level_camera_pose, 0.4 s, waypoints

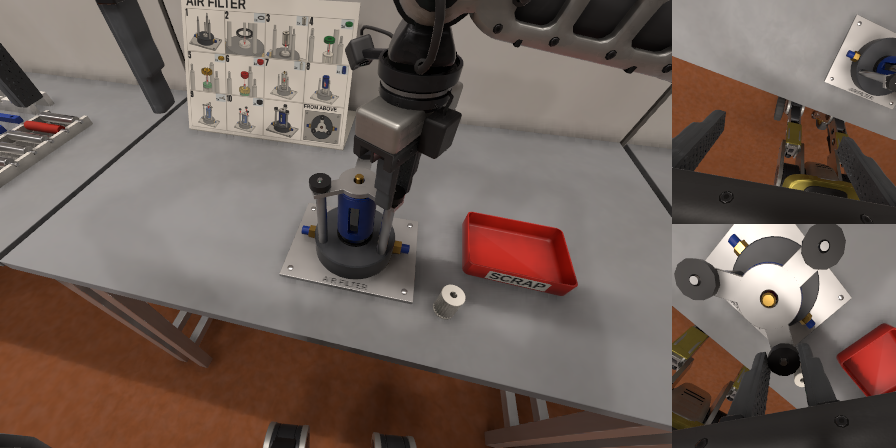R 72 245 260, 1 100 0, 69 0 73, 29. L -203 109 233, 0 100 0, 100 0 -9, 110. Base. Head 5 50. Camera 424, 0 77 64, 100 0 0
R518561315501600500569500573029 L449527308500600500600500491110 B500500500 E500500

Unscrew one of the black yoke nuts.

R518561315501600500571500570045 E500499
